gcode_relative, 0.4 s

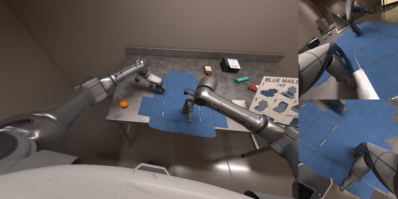R 484 -151 53, -61 8 -79, 79 5 -61, 104, tips 9 -10 133, 25 112 135, 7 110 135, -11 111 132. L 665 44 13, -14 -14 -98, -2 99 -14, 32, tips 14 -17 124, 17 -84 125, 6 -47 80, -11 -43 71. Base. Camera 124 12 679, 57 10 -81, 17 -99 0

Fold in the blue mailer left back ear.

T1 M100 (middle) -1.0 2.0 -1.0
T1 M100 (ring) -0.7 1.9 -0.9
T2 G91 G1 X0.2 Y-13.4 Z-1.2 A0.0 B0.0 C0.0 S32.5
